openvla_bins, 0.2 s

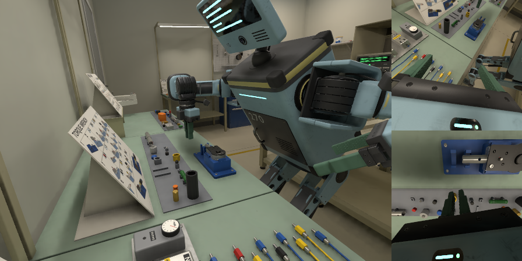R -27 22 845, 6 95 29, 54 22 -81, 11. L 263 52 382, -54 41 74, 72 -23 65, 110. Base. Camera 368, -6 -96 -28

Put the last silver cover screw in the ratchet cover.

116 129 139 129 152 137 26 128 128 128 128 128 128 255 128 128 128
